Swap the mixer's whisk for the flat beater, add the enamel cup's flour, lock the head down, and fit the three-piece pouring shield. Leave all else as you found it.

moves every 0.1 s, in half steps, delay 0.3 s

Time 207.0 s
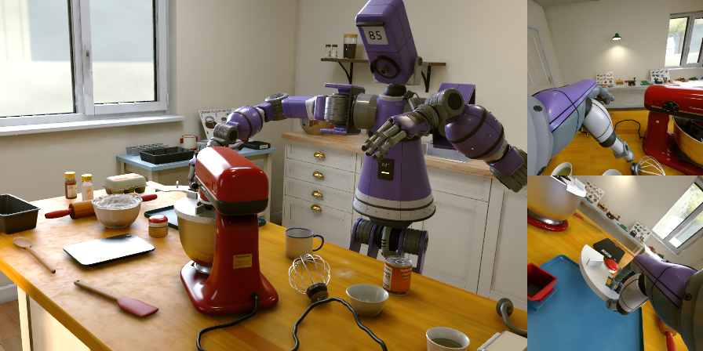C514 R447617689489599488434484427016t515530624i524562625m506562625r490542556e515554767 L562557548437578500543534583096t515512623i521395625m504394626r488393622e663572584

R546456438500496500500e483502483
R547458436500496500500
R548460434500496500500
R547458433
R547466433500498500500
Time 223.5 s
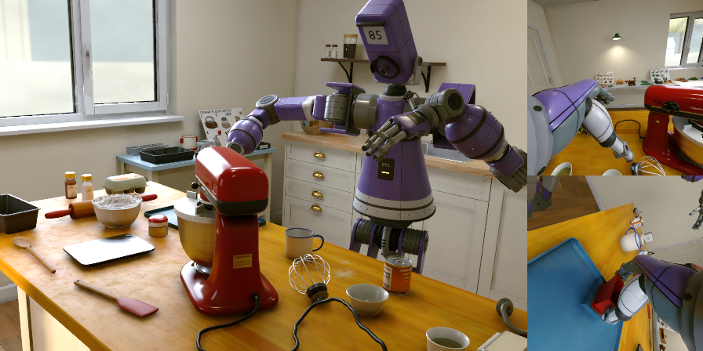C514 R476634670464585462573500431063t515508625i524586625m507586626r490540566e506557759 L562557548437578500543534583096t515512623i521395625m504394626r488393622e663572584

Rt500509499i500495500m500495499r500500498
Rt500501500i500499500m500499500r499500500
Rt500504500i500497500m500496500r500500499
Rt500506499i500496499m500496499r500500497
Rt500509499i500496500m500495499
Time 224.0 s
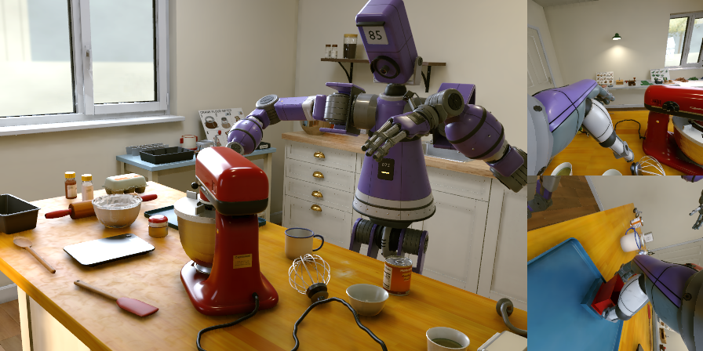C514 R476634670464585462573500431052t515514624i524580625m507581625r490540565e506557759 L562557548437578500543534583096t515512623i521395625m504394626r488393622e663572584

Rt501517497i499492499m500492498
Rt501525495i499489498m499489497r500500497
Ri499488498m499488497
Rt502526495i499486498m499486497r500500497
Rr500501497
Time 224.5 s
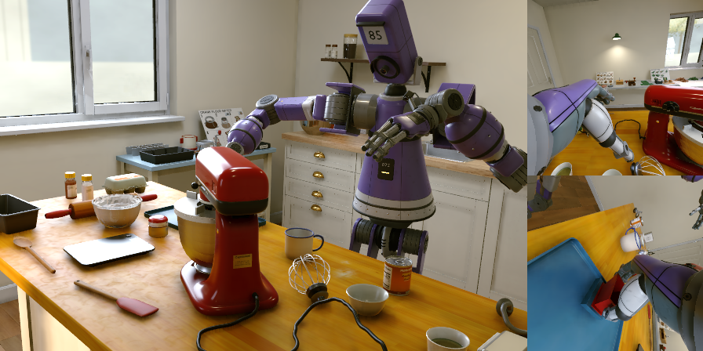C514 R476634670464585462573500431050t515515624i524579625m507580625r490540562e506557759 L562557548437578500543534583096t515512623i521395625m504394626r488393622e663572584

hold
Rt502527494r500501498
hold
Rr500501499
hold
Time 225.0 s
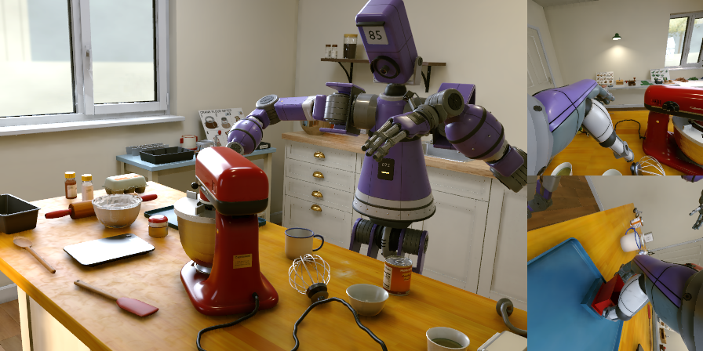C514 R476634670464585462573500431049t515515624i523578625m506579625r490541558e506557759 L562557548437578500543534583096t515512623i521395625m504394626r488393622e663572584

hold
hold
hold
R500494500
R500490500
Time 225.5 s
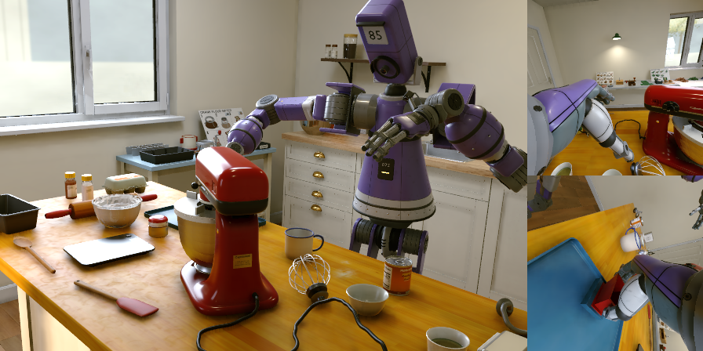C514 R476634670464585462573500431049t515515624i523578625m506579625r490542556e506557759 L562557548437578500543534583096t515512623i521395625m504394626r488393622e663572584

R500482500
R500476500
R500468500
R500462500
R500458500
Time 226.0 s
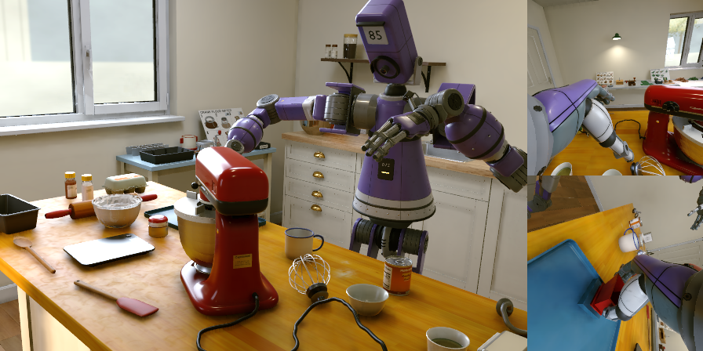C514 R476631670464585462573500431049t515515624i523578625m506579625r490542556e507556759 L562557548437578500543534583096t515512623i521395625m504394626r488393622e663572584

R500458500
R500468500
R500478500
R500488500
hold
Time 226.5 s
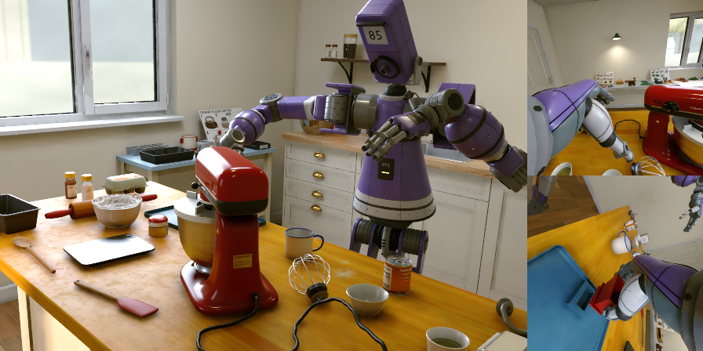C514 R476621670464585462573500431049t515515624i523578625m506579625r490542556e510555762 L562557548437578500543534583096t515512623i521395625m504394626r488393622e663572584

hold
hold
hold
hold
hold
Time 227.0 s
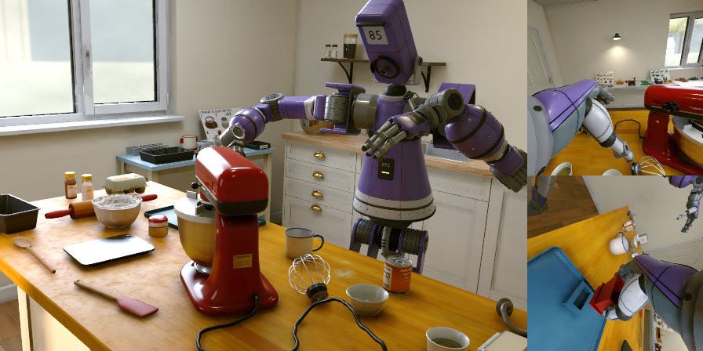C514 R476619670464585462573500431049t515515624i523578625m506579625r490542556e510555763 L562557548437578500543534583096t515512623i521395625m504394626r488393622e663572584

hold
R504480489502502499500
R508458474502504496500
R513442453502506496500
R517436435502510496500
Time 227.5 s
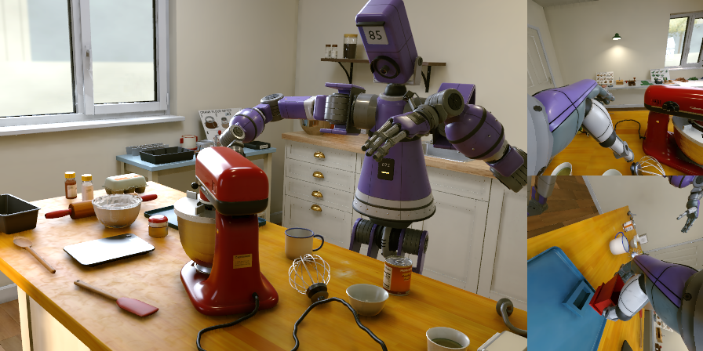C514 R476619670464585462572500431049t515515624i523578625m506579625r490542556e510555763 L562557548437578500543534583096t515512623i521395625m504394626r488393622e663572584

R517438425500510497500
R517438418498510497500
R517442415498512497500
R519448411499512498500
R521452410499512498500
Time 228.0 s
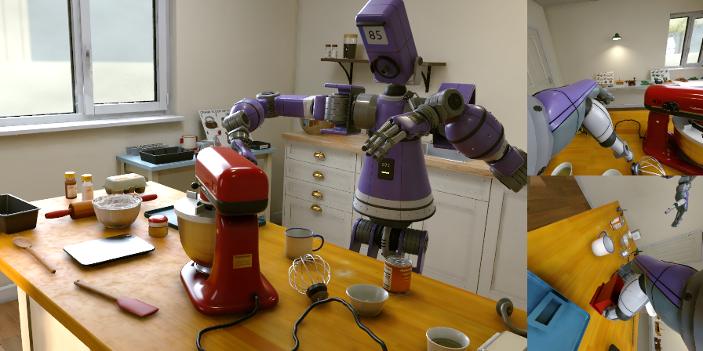C514 R480603656464587466568499426049t515515624i523578625m506579625r490542556e505552757 L562557548437578500543534583096t515512623i521395625m504394626r488393622e663572584

R522454409497514500500
R522456409497516500500t501527494m500487497r500501499
R523462411497514500500
R526464407497516500500e471476410
R527468405498518501500
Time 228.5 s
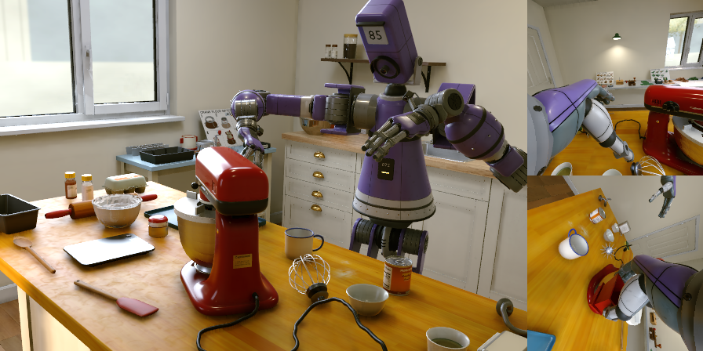C514 R485590632461587469558497419049t515515624i523578625m506579625r490542556e494549741 L562557548437578500543534583096t515512623i521395625m504394626r488393622e663572584

R526474407497518502500
R528482403497520502500
R521494400500524503500
R513506403502526503500
R497516422504524505500
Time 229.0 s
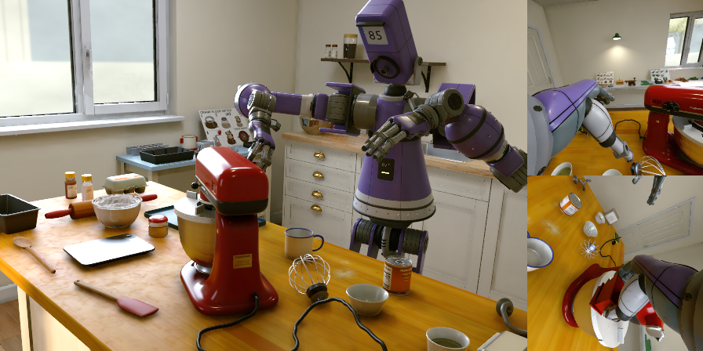C514 R492582608457586474545496411049t515515624i524578625m506579625r490543556e487543716 L562557548437578500543534583096t515512623i521395625m504394626r488393622e663572584

R485520446504518505500e513494433
R485516473502510503500
hold
hold
hold
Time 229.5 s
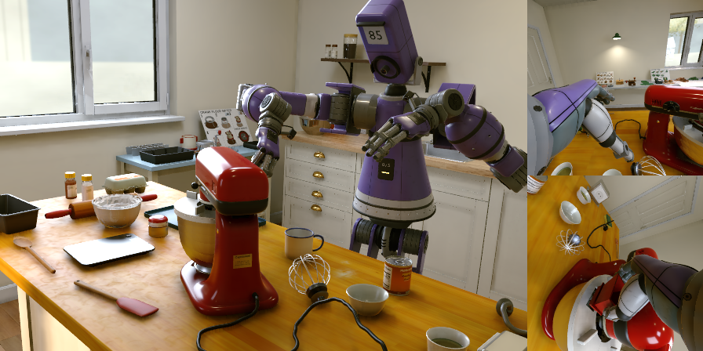C514 R493584588450585485527500404049t515515624i524578625m506579625r490543556e489541690 L562557548437578500543534583096t515512623i521395625m504394626r488393622e663572584

hold
hold
hold
hold
hold
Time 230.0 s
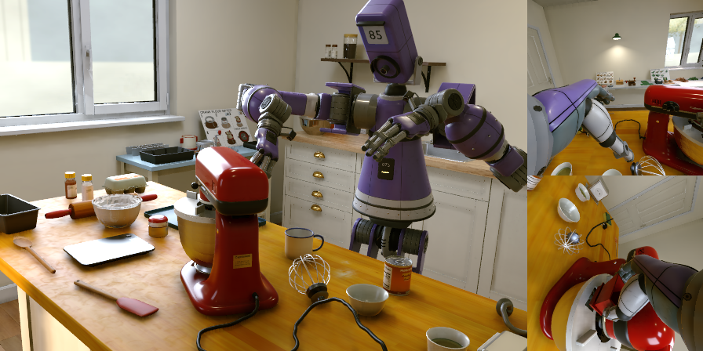C514 R492585587450585486527500404049t515515624i524578625m506579625r490543556e489540689 L562557548437578500543534583096t515512623i521395625m504394626r488393622e663572584

hold
R497506500
R496510498500498500500
R496512498501496502500
R496510498
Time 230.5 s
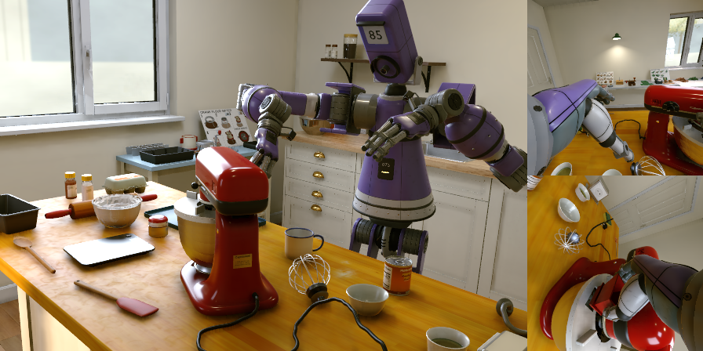C514 R492585587450585486527500404049t515515624i524578625m506579625r490543556e489540689 L562557548437578500543534583096t515512623i521395625m504394626r488393622e663572584

R499512498498498501500
R500512500
R501512502
R498516501
R497520500
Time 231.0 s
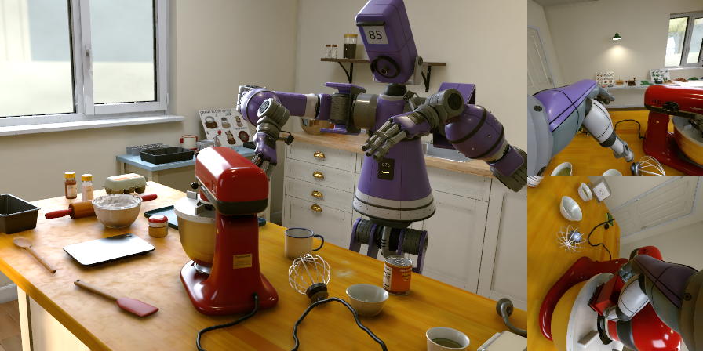C514 R491588587449585484529499404049t515515624i524578625m506579625r490543556e489542689 L562557548437578500543534583096t515512623i521395625m504394626r488393622e663572584

R494522499t504527494
hold
hold
hold
hold
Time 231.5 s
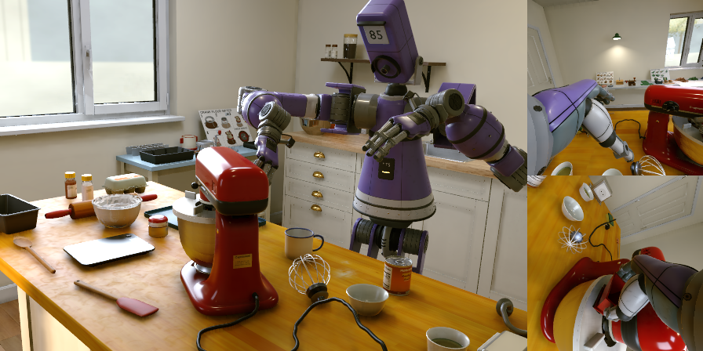C514 R492590587449585484529499404048t515515624i524578625m506579625r490543556e489543689 L562557548437578501543534583096t515512623i521395625m504394626r488393622e663572584

hold
hold
hold
hold
hold
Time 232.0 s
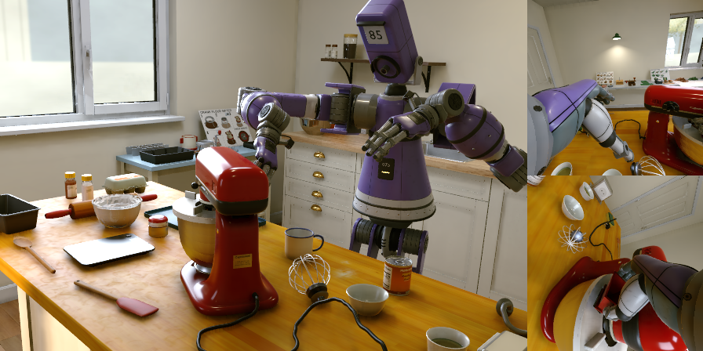C514 R492590587449584484529499404047t515516624i524578625m506578625r490543556e489543689 L562557548437578500543534583096t515512623i521395625m504394626r488393622e663572584

hold
R498500501499500498500
R500496503498500497500
R504496505498502497500
R508496504499502496500
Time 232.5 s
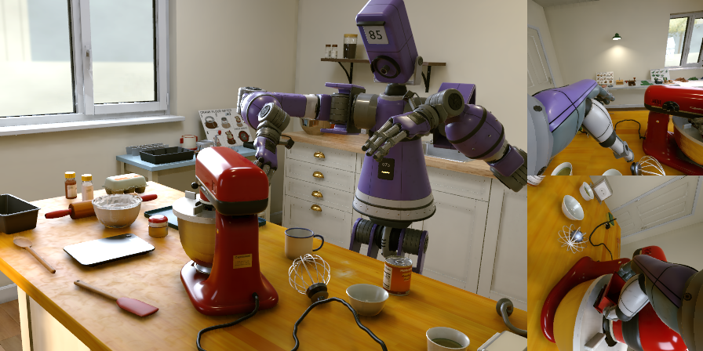C514 R492590587449585484529499404047t515516624i524578625m506578625r490543556e489543689 L562557548437578500543534583096t515512623i521395625m504394626r488393622e663572584

R510498503
R508498501502500496500
R503500500502500493500
R497500500502500489500
R494500499503500488500
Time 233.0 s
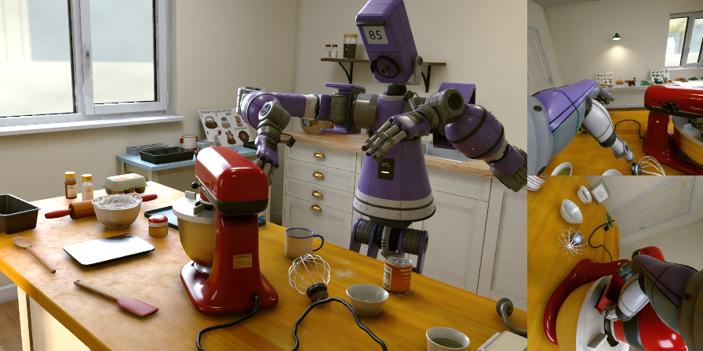C514 R493590588452586484528497404048t516516624i524578625m506578625r490543556e489543690 L562557548437578500543534583096t515512623i521395625m504394626r488393622e663572584

R494500499503500488500
R496500498502498489500
R496502498502500489500
R496504498503500490500
R496506498503500490500
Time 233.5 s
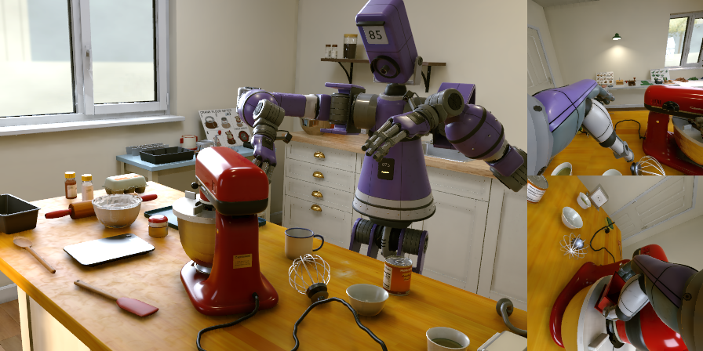C514 R493590588460591486528497404048t516516624i524578625m506578625r490543556e489543690 L562557548437578500543534583096t515512623i521395625m504394626r488393622e663572584

R494506499502500493500
R496506501501500494500t501526495i498486498
hold
hold
hold
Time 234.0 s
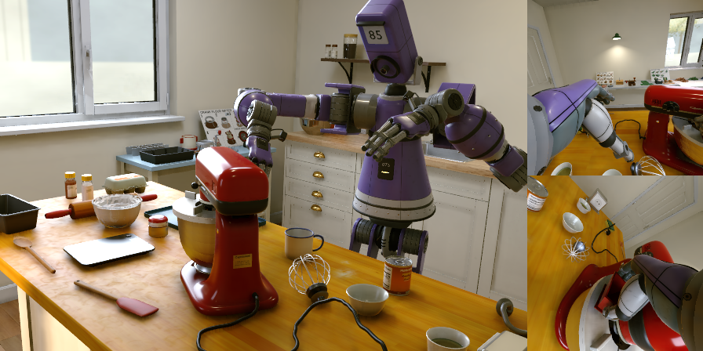C514 R492591587467594488528497404048t516516624i524578625m506578625r490543556e489544689 L562557548437578500543534583096t515512623i521395625m504394626r488393622e663572584

hold
hold
hold
hold
hold
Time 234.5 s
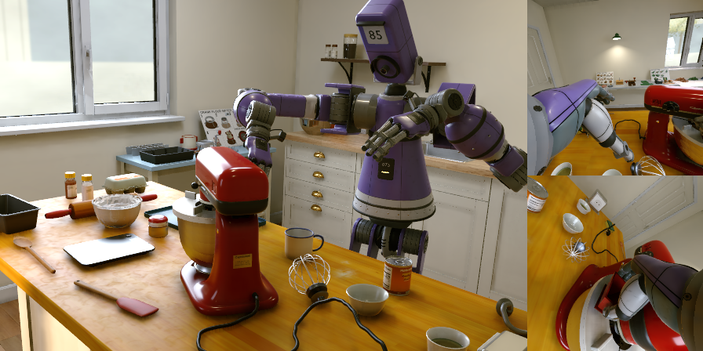C514 R492591587468594487528497404048t516515624i523578625m506578625r490543556e489544690 L562557548437578500543534583096t515512623i521395625m504394626r488393622e663572584

hold
hold
R499502498
R499504498
R497506500502500496500
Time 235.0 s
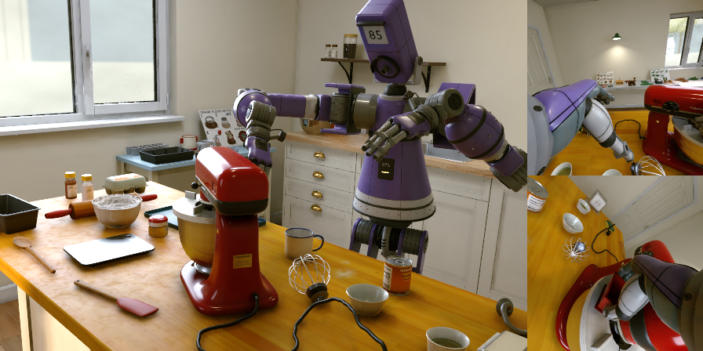C514 R492591588468594487528497404048t516515624i523578625m506578625r490543556e489544690 L562557548437578500543534583096t515512623i521395625m504394626r488393622e663572584

R497508500
R497508500502500496500
R498510501
hold
hold
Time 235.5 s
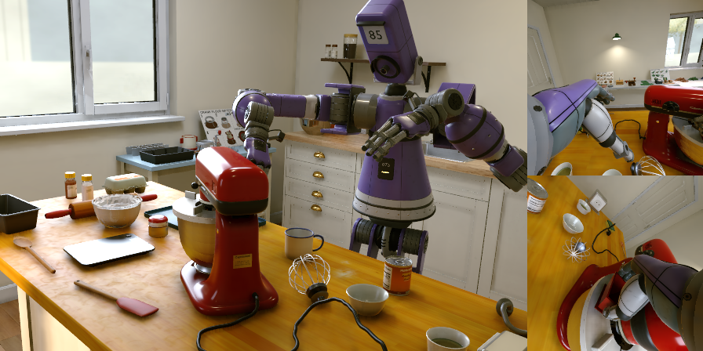C514 R491592587470595488528497404047t515516624i523578625m506579625r490543556e489544689 L562557548437578500543534583096t515512623i521395625m504394626r488393622e663572584

hold
hold
hold
hold
hold
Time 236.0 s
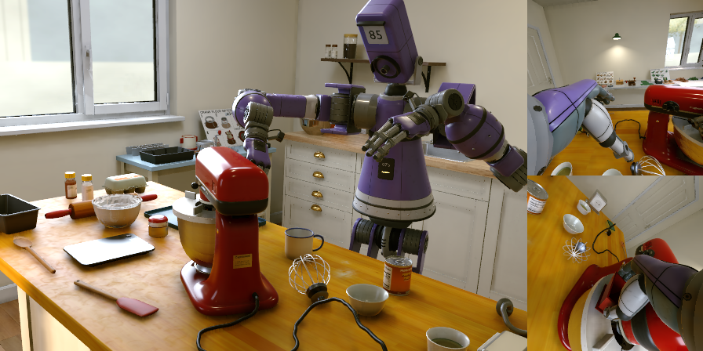C514 R491592587471595489528497404047t514516624i523578625m506579625r490543556e489545689 L562557548437578501543534583096t515512623i521395625m504394626r488393622e663572584

R500504500
R500498500
R499494498
R500492500
R500492500
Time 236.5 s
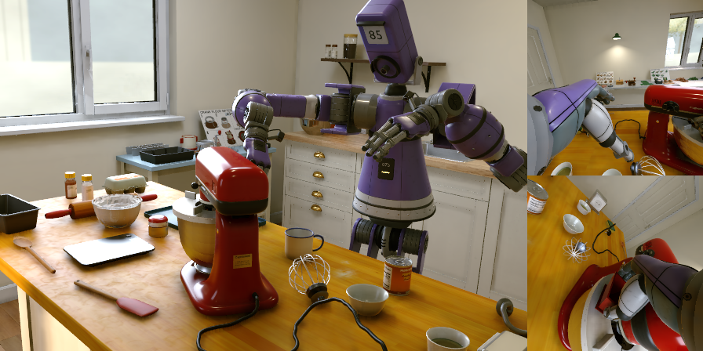C514 R491592587471595489528497404047t514516624i523578625m506579625r490543556e489545689 L562557548437578501543534583096t515512623i521395625m504394626r488393622e663572584

hold
hold
hold
hold
hold
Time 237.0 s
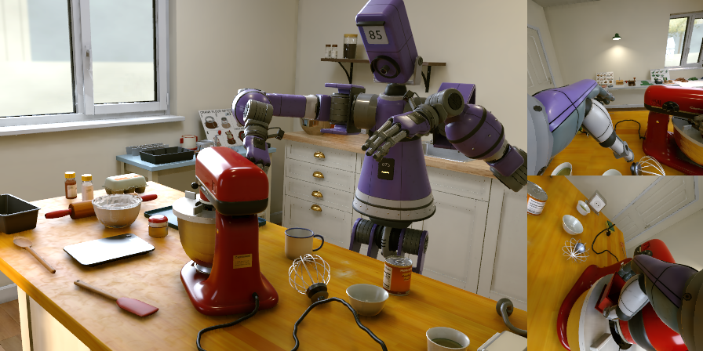C514 R491591587471595489528497404048t515515624i523578625m506578625r490543556e489544689 L562557548437578500543534583096t515512623i521395625m504394626r488393622e663572584

hold
hold
hold
hold
R500504500t503530493i499485497m500486497
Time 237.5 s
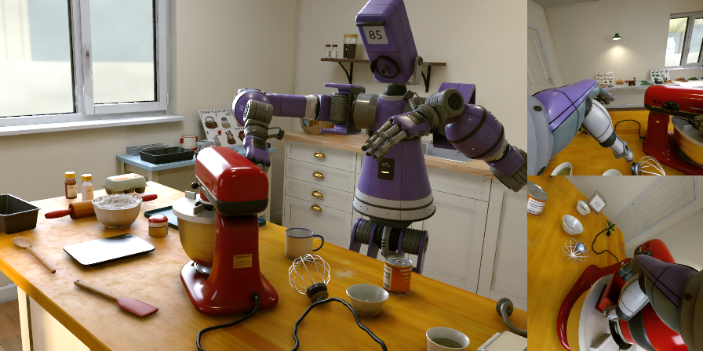C514 R491591587471595489528497404048t515515624i523578625m506578625r490543556e489544689 L562557548437578500543534583096t515512623i521395625m504394626r488393622e663572584

R500508500t503532492i499484497m500485497
R500512500t503533491m500484496
R500512500i499483497
R500512500
hold
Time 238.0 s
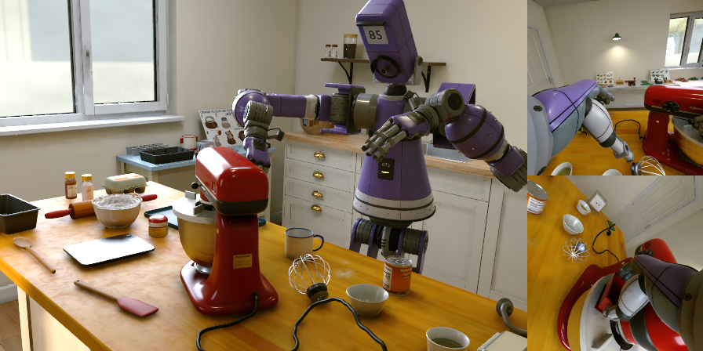C514 R491592587471595489528497404047t515516624i523577625m507578625r490543556e489544689 L562557548437578500543534583096t515512623i521395625m504394626r488393622e663572584

R500506500e498494501
R498500501
hold
R498500501
hold
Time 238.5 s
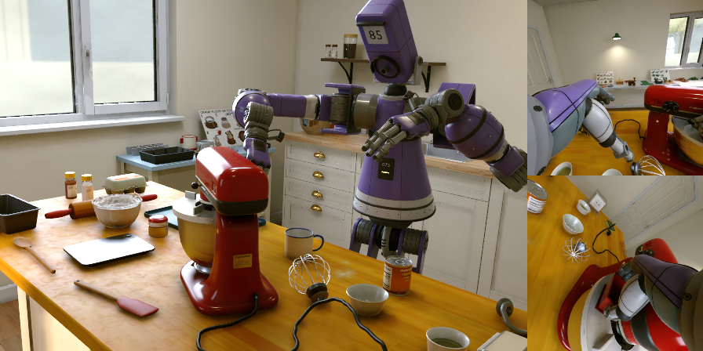C514 R491592587471595489528497404047t514516624i523577625m507578625r490543556e489544689 L562557548437578501543534583096t515512623i521395625m504394626r488393622e663572584

hold
hold
Rt505533492
hold
hold
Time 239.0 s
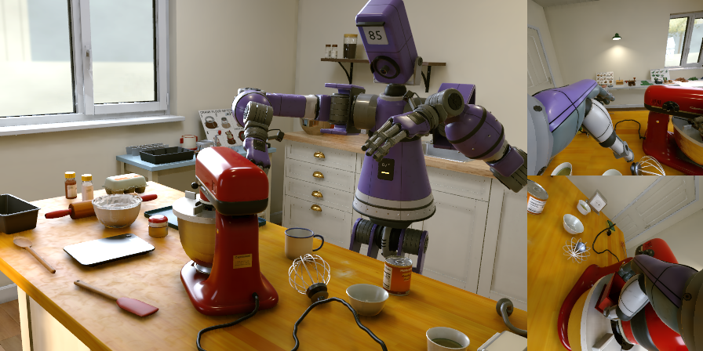C514 R491592587471595489528497404047t515516624i523578625m507578625r490543556e489544689 L562557548437578500543534583096t515512623i521395625m504394626r488393622e663572584

Rt502522496i499489499m499489498
Rt500505500i500497500m500497500
Rt500499500i500501500m500501500
Rt500499500i500501500m500501500
Rt500499500i500502500m500502500
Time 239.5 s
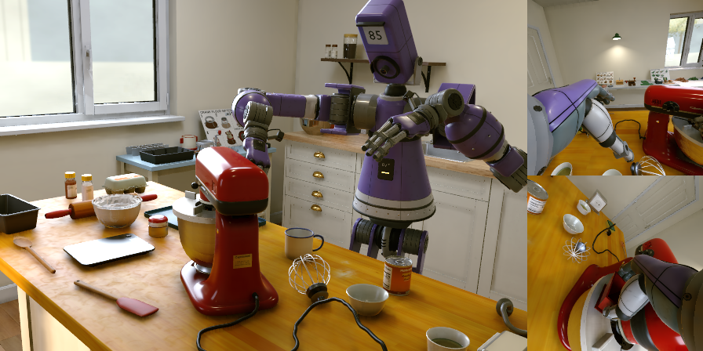C514 R491592587471595489528497404048t515516624i523578626m507579626r490543556e489544689 L562557548437578500543534583096t515512623i521395625m504394626r488393622e663572584

R500500500t500498500i500502500m500502500
Rt500497500i500503500m500503500
hold
Rt500495500i500504500m500504500r500498505
Rt500491500i500509500m500508500r500499505
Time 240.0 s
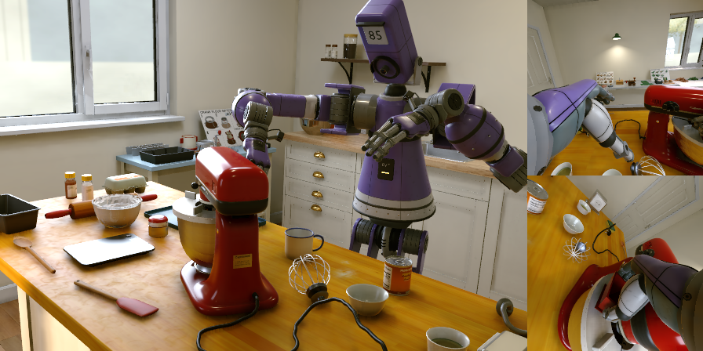C514 R491592587471595489528497404054t515513625i524581626m507582626r490543556e489544689 L562557548437578500543534583096t515512623i521395625m504394626r488393622e663572584

Ri500508500r500499506
Rt500495500r500499505
Rr500499505
Rr500499504
Rt500497500i500503500m500503500
